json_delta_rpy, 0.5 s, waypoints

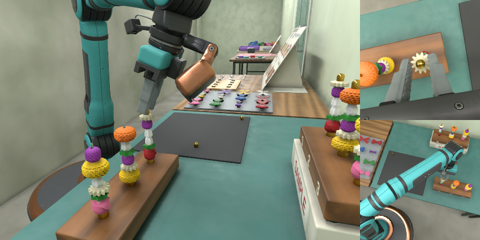R 438 -503 167, -37 6 -93, 16 99 0, 24. Camera 582 -982 301, -15 93 -32, 99 15 -4

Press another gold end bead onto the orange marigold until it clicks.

{"arm": {"position": {"x": 25.3, "y": 30.6, "z": 3.3}, "rotation": {"roll": 0.0, "pitch": -0.1, "yaw": 0.0}}}
